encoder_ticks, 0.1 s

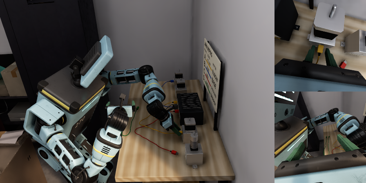R joints 89 22 -20 104 -55 88 -29, 415 -67 313, -41 89 -19, 91 41 -5, 110. L joints 129 19 -105 88 -119 79 94, 658 114 62, 56 21 -80, 34 -94 -1, 34. Torso joints 364. Base. Camera 950 -966 938, -39 79 -48, 91 40 -8
3056,2293,1824,3229,1422,3053,1721,110,3516,2266,849,3045,698,2945,3121,34,364,0,0,2048

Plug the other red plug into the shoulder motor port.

3056,2293,1824,3230,1422,3053,1721,110,3532,2275,862,3077,710,2949,3102,60,364,0,0,2048
